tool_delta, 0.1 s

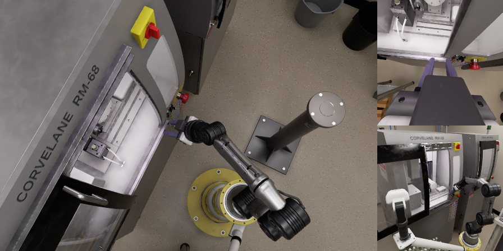R -54 1119 241, -53 81 24, 42 1 91, 28. Camera 1236, 1 98 22, 100 -1 0

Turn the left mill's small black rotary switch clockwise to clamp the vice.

R485549498499499501500
